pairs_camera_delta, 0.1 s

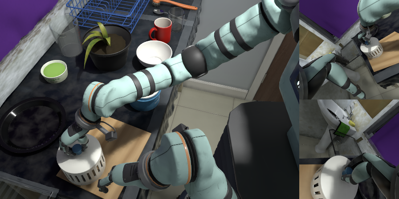R -202 143 718, 0 62 78, -94 26 -20, 14, tips 13 27 105, 18 53 105, 4 54 106. L -42 181 528, 1 62 78, 100 4 -4, 81, tips 13 10 103, 18 -89 104, 3 -89 105. Base. Camera 768, 0 -62 -78

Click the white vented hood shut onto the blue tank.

R: position x=+0 y=-7 z=-6 rotation rx=+0.1 ry=+0.0 rz=+0.0 grip=-14 thumb thumb_x=+3 thumb_y=+26 thumb_z=-11 index index_x=-1 index_y=-16 index_z=-6 middle middle_x=+1 middle_y=-10 middle_z=-4 | L: position x=-1 y=+0 z=+0 rotation rx=+0.0 ry=+0.0 rz=+0.0
